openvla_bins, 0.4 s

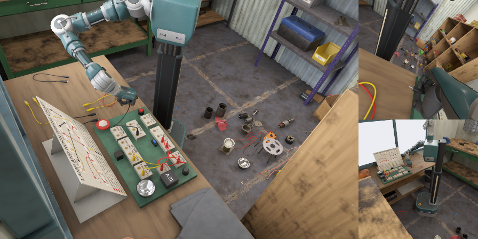R -250 -75 1312, -7 64 76, 92 -25 30, 1, tips 17 35 106, 20 56 107, 7 45 63, -10 43 56, -22 41 51. Base. Camera 1791, 14 -66 -74

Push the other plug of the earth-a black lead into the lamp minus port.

148 109 89 123 124 137 0 128 128 128 128 128 128 128 128 128 128 128 128 128 128 128 128 128 128
